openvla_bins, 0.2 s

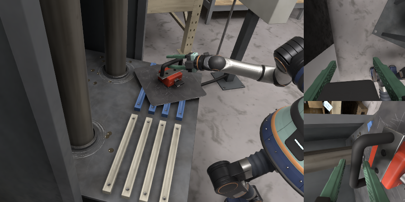R 85 -186 1179, -83 -12 55, 16 89 43, 38. L 176 413 388, -10 72 69, -28 -69 67, 80. Camera 1334, 10 -72 -69

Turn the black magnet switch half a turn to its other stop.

138 130 120 128 129 128 120 128 128 128 128 128 128 255
